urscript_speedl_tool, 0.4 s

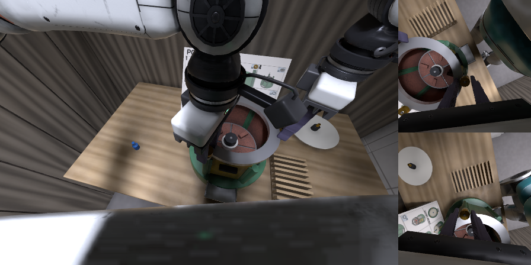R 232 288 203, 0 100 0, -60 0 -80, 37. L 19 287 142, 0 100 0, -54 0 -84, 37. Base. Head -3 56. Camera 523, 0 83 56, 100 0 0

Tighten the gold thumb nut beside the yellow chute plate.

speedl(in_tool([0.001, -0.001, -0.001, 0.00, 0.00, -1.94]), a=5) # right
rq_move(182) # right
speedl(in_tool([0.000, -0.001, 0.000, -0.01, 0.00, -1.95]), a=5) # left
rq_move(182) # left
set_base([0.000, 0.000, 0.000])
set_head([0.00, 0.00])
